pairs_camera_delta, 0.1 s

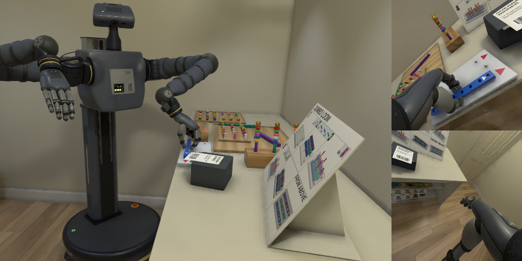R -404 -49 899, -4 96 26, 59 23 -78, 96, tips 15 -30 113, 21 123 113, 4 124 114, -13 124 110, -29 118 91. L -30 62 1202, -5 97 26, -100 -6 3, 15, tips 15 -31 124, 23 -61 125, 6 -61 124, -10 -41 57, -22 -42 51. Base. Camera 410, 4 -96 -26

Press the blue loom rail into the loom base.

R: position x=+0 y=-1 z=+0 thumb thumb_x=+0 thumb_y=+0 thumb_z=+0 index index_x=+0 index_y=+0 index_z=+0 middle middle_x=+0 middle_y=-1 middle_z=+0 ring ring_x=+0 ring_y=+0 ring_z=+0 little little_x=+0 little_y=+1 little_z=-1 | L: position x=+1 y=-18 z=-4 rotation rx=+0.0 ry=+0.0 rz=-0.1 grip=+3 thumb thumb_x=+0 thumb_y=+1 thumb_z=+0 index index_x=+0 index_y=-2 index_z=+0 middle middle_x=+0 middle_y=-2 middle_z=+0 ring ring_x=+0 ring_y=+0 ring_z=+0 little little_x=+0 little_y=+0 little_z=+0 | base forward=+0 left=+0 turn_left=+0.0
